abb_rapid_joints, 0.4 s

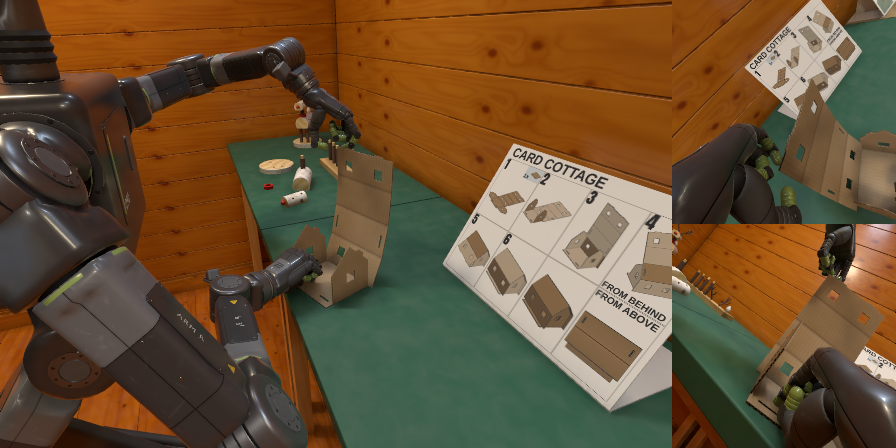R joints 35 22 -93 111 -49 -61 88, 361 95 11, 59 35 -73, 62 37 69, 0, tips 21 44 81, 17 48 125, 6 44 74, -10 40 66, -22 39 60. L joints 101 61 -88 115 85 -63 32, 464 195 253, -5 -9 -99, -90 44 0, 15, tips 17 -26 107, 17 -69 108, 6 -44 74, -10 -40 66, -21 -39 60. Torso joints 296. Base. Camera 197 -636 503, 27 86 -44, 95 -32 -4
T_ROB_R: MoveAbsJ [34.9,22.2,-93.2,110.7,-49.0,-60.6,87.9], vmax, fine, tool0;
T_ROB_R: g_MoveTo 0.0;
T_ROB_R: Set_thumb [20.8,44.3,80.6];
T_ROB_R: Set_index [17.1,48.0,124.6];
T_ROB_R: Set_middle [6.0,43.5,74.5];
T_ROB_R: Set_ring [-9.7,40.4,66.4];
T_ROB_R: Set_little [-22.0,38.7,59.9];
T_ROB_L: MoveAbsJ [101.3,61.3,-87.7,114.6,84.6,-62.8,32.4], vmax, fine, tool0;
T_ROB_L: g_MoveTo 15.4;
T_ROB_L: Set_thumb [17.0,-25.8,106.8];
T_ROB_L: Set_index [17.0,-68.7,108.0];
T_ROB_L: Set_middle [6.3,-43.6,74.2];
T_ROB_L: Set_ring [-9.7,-40.5,66.4];
T_ROB_L: Set_little [-21.5,-39.0,59.9];
Set_torso [296.0];
Set_base [0.0,0.0,0.0];

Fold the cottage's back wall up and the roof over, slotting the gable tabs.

T_ROB_R: MoveAbsJ [34.8,22.2,-93.3,110.3,-48.6,-60.6,87.8], vmax, fine, tool0;
T_ROB_R: Set_thumb [20.7,44.0,80.8];
T_ROB_R: Set_index [19.1,38.2,120.7];
T_ROB_R: Set_middle [6.3,43.5,74.7];
T_ROB_R: Set_ring [-9.8,40.0,66.6];
T_ROB_R: Set_little [-21.8,38.8,60.0];
T_ROB_L: MoveAbsJ [101.0,65.5,-88.8,122.5,88.6,-59.0,31.7], vmax, fine, tool0;
T_ROB_L: g_MoveTo 15.2;
T_ROB_L: Set_thumb [17.0,-24.9,106.6];
T_ROB_L: Set_index [17.0,-67.8,107.0];
T_ROB_L: Set_middle [6.2,-43.8,74.7];
T_ROB_L: Set_ring [-9.7,-40.5,66.5];
T_ROB_L: Set_little [-21.1,-39.1,60.1];
Set_torso [293.7];
